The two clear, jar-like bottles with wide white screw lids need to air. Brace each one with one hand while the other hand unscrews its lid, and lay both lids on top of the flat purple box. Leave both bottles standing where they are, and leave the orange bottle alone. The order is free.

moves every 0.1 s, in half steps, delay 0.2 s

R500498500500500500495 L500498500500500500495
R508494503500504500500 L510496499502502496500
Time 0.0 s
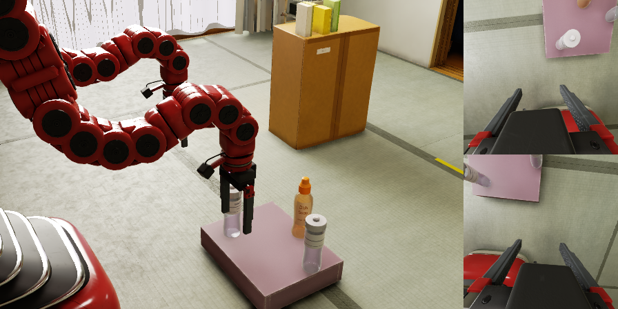C529 R503677489500600500553500415080e459615470 L461677586500600500553500415080e419611561

R524488511500512497500 L530492497503504492500
R549478523500524494500 L560486494508508482506
R572468536502536493500 L588480489509512475500
R590456550500546492500 L614472481513516464500
R597446560500550489500 L632466475514518457500
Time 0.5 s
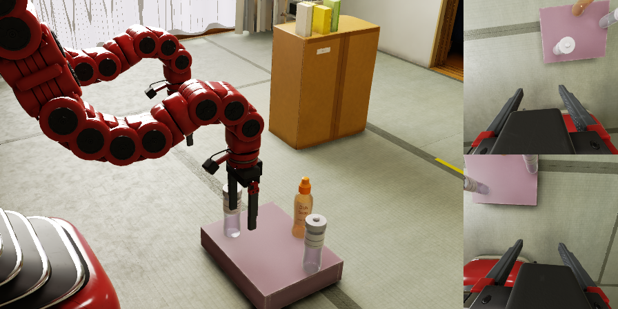C529 R508676491501600500546500411075e462614472 L468676585506600502551499414075e421610560

R602434569499552487500 L643458468516520452500
R601424573499550484500 L646450460516520452500
R594416577499548484500 L643444454517520451500
R587406578498544483500 L641440445517520451500
R582398576498540480500 L632438437516520450500
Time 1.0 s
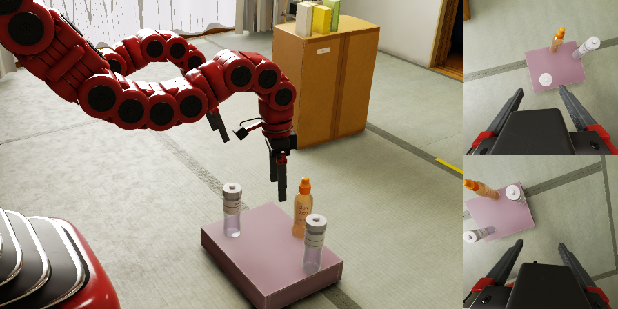C529 R530664505508600498511497401075e477602486 L496669579536593509537495407075e426609554

R574394573498536480500 L628434429516520450500
R566390570496534479500 L619432422514520448500
R560386570495530477500 L613428416514520448500
R553380568495528474500 L605428407513520447500
R550376565495526472500 L597422401512520448500
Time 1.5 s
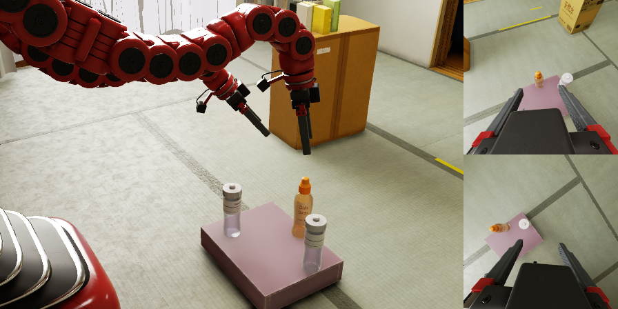C529 R546643521520598492481496402075e488582503 L524656565567574511521496402075e431608545

R541380558495522472500 L584422400510518449500
R535384552495520472500 L571426403510516452500
R525400542497514476500 L555438416508514459500
R517422530498510480500 L538446432505512468500
R511448517499506487500 L520464454502508479500
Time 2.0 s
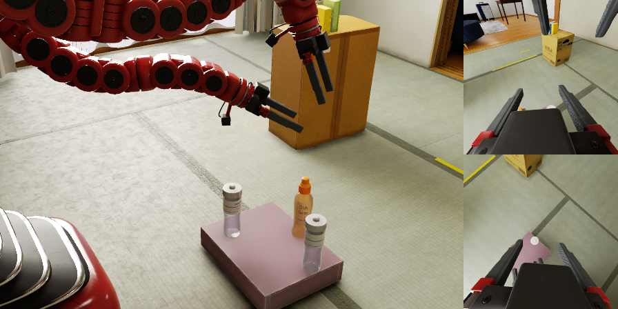C529 R556618534537592484463498407075e488561520 L544642545589546506507499400075e433609535

R504474510499504493500 L509478475
hold
L501494499500500497500
L500496500500500497500
hold
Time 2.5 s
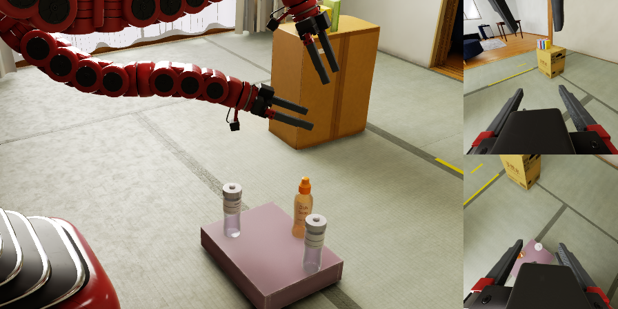C529 R558610537543588481460500409075e487553525 L548637537594535502503500400075e434610532

hold
hold
R499496499
R497494497 L499494501
hold
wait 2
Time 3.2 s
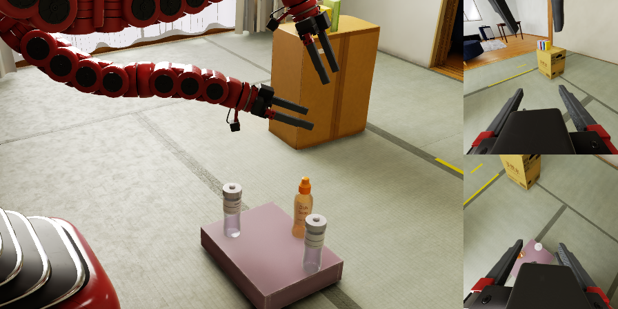C529 R558609537543589481460500408075e487553525 L548636537594534503503500400075e434610532

hold
R497502500 L499502499
R497508500e500508500 L499508499e501510501
R497518500e503508503 L497516500e501520501
R499526501e501524501 L499526501e503530503
R499532501e501532501 L500530500e504534504
R497542500e500546500 L500542500e504544502
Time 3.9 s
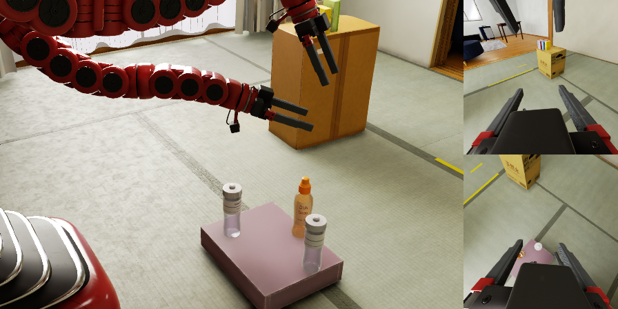C529 R558611537542589481460500409075e486556525 L548638537594534503503500400075e433611531

R499550499e503552500 L499550501e501552501
R499556499e503554500 L499556499e503558503
R497562500e501560501 L499562499e501560504
R499568499e501562501 L499568499e503562506
R500564500e503560500 L499564499e503560506
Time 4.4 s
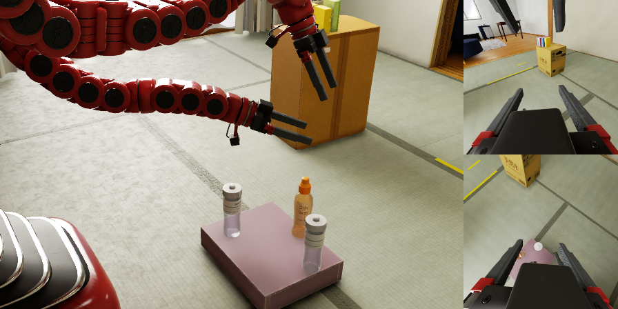C529 R558621537543589481460500408075e486566525 L548648537594534502503500400075e434621531

R500560500e503556500 L499560499e503558503
R499554501e501554501 L499554499e503558503
R499552499e501552501 L500554500e503558503
R499556499e501554501 L499556499e503558503
R499556499e501554501 L499556501e503558503
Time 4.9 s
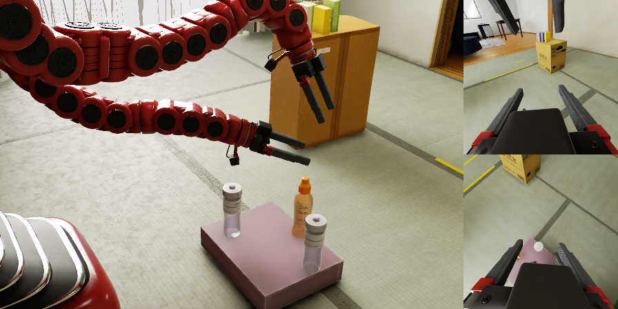C529 R558635537543588481460500408075e486579525 L548662537594534503503500400075e434634532

R497556500e501556501 L499558501e500558503
R499550501e501552501 L500552500e501556501
R499552501e501552501 L499552501e501556501
R499554499e503552500 L499552501e500556503
R499556499e503556500 L497556500e501558501
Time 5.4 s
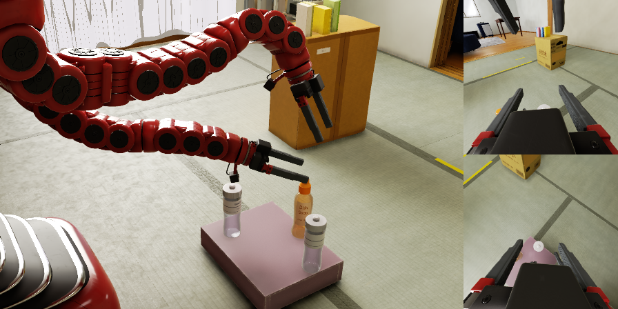C529 R558648537543588481460500408075e486592525 L548675537594534502503500400075e434647532

R499556499e501556499 L499556499e503558503
R499556499e501556501 L499556499e501558501
R499552499e501552501 L500552500e503556503
R500552500e501552501 L500552500e503556503
R500552500e501552501 L500552500e503556503
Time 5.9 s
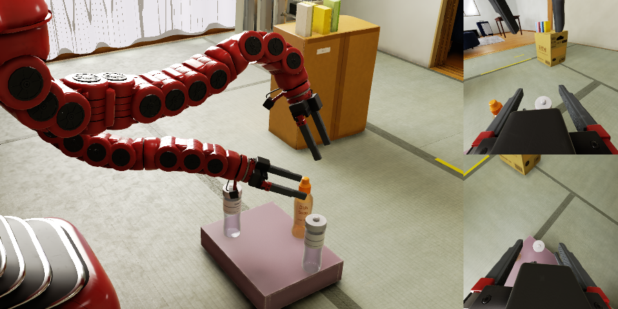C529 R558660537543588481460500409075e486604525 L548687537594534503503500400075e434659532

R499556501e501556501 L499558499e503558503
R497556500e500556500 L499556499e501558501
R499554501e501556501 L499554499e501558501
R499554499e503554500 L500552500e503558503
R499554499e503554500 L500554500e503558503
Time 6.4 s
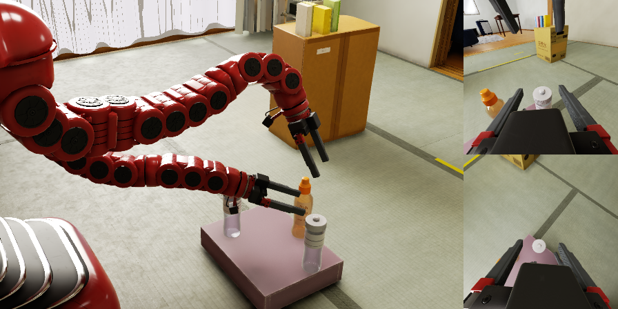C529 R558673537543588481460500408075e486616525 L548700537594534503503500400075e434671532

R499554499e501554501 L500554500e503558503
R500554500e501556501 L500556500e501558501
R500554500e501554501 L499554501e501558501
R500556500e501556501 L499556501e501558501
R499554499e501556501 L499554501e501558501
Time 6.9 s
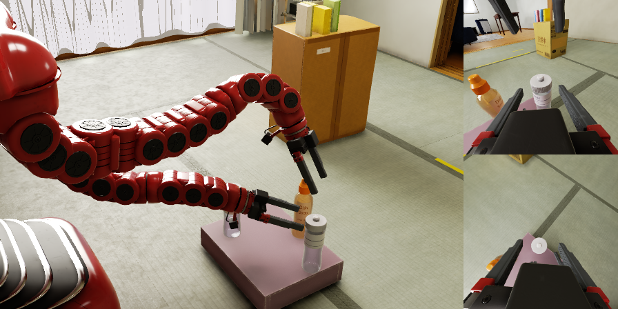C529 R558685537543589481460500409075e486629525 L548712537594534502503500400075e434684532

R497552500e501554501 L500552500e501556501
R499546501e501548501 L500546500e501552501
R500538500e501542501 L500538500e501550499
R500530500e503536500 L500528500e500540497
R499520499e501524501 L499520499e500528500
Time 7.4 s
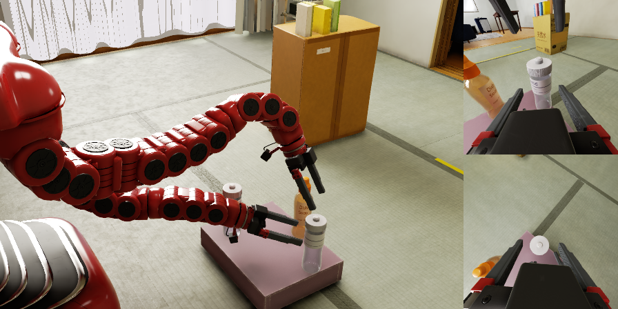C529 R558697537543589481460500408075e486641525 L548724537594534502503500400075e434696532

R500510500e501512501 L500508500e500512500
Re501504501 Le500506503
hold
R499498501 L500498500
hold
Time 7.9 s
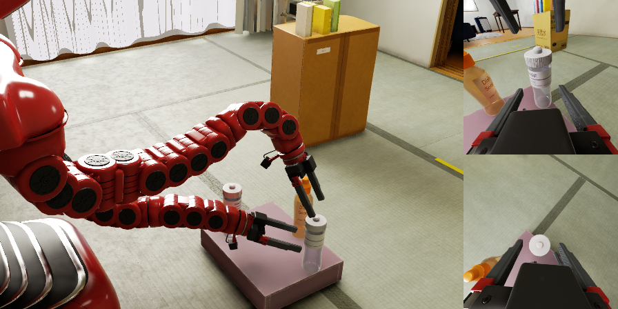C529 R558702537543589481460500409075e487646525 L548728537594534502503500400075e434702531

hold
L500498500
R500508500 L503504500
R501516499 L514504500
R501528499 L527502499
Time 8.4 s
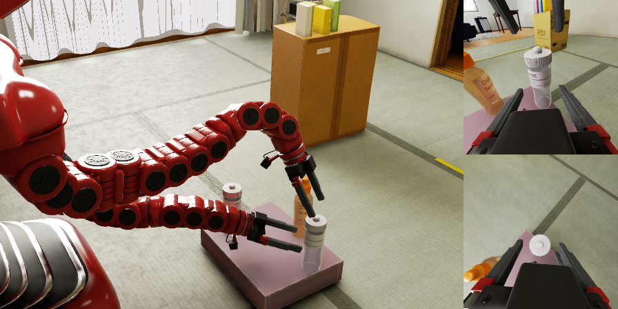C529 R558702537543589481460500408075e487646525 L548729537594534503503500400075e434702531

R503538497 L541500497
R503546497 L550500497
R503548497 L552498500
R501540499 L545498499
R500530500 L535496500
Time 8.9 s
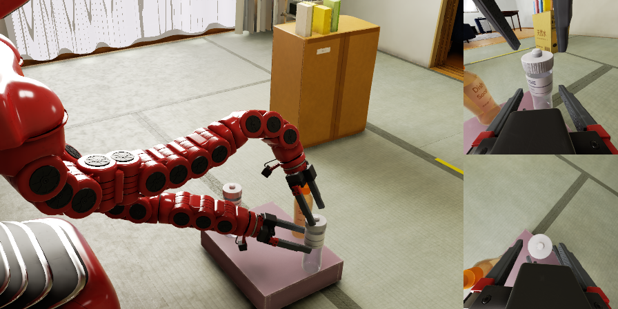C529 R559709537542589481459500409075e487649525 L555729537594533503503500400075e440698534

R499520501 L523498501
hold
hold
R500498500
R500498500500500500460 L500496500500500500460
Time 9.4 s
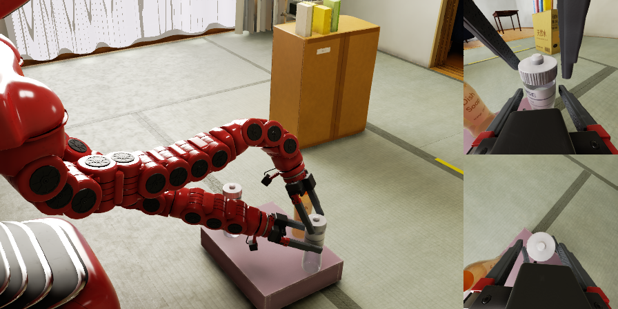C529 R559715537543589481460500409075e487652525 L562729538594534503503500400075e450691535

R500498500500500500460 L500496500500500500460
R499498499500500500460 L500496500500500500460
R499496499500500500460 L500496500500500500460
R499496499500500500460 L499496499500500500490
R497496500500500500490 L499496501500500500490
